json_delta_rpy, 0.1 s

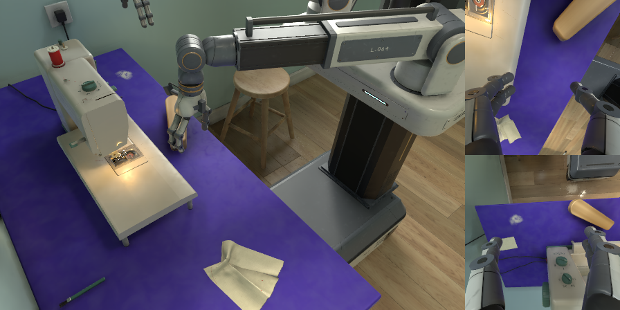R 518 -531 291, 0 0 -100, 0 100 0, 126, tips 0 -75 146, 12 74 147, -12 74 147. L 600 -110 135, 6 -1 -100, -96 -27 -5, 90, tips 0 54 146, 12 -53 146, -12 -52 146. Camera 963 535 826, -43 -55 -72, -80 61 1

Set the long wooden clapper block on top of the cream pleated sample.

{"left": {"position": {"x": -6.0, "y": -15.8, "z": -0.2}, "rotation": {"roll": -0.2, "pitch": 0.5, "yaw": -3.6}}}
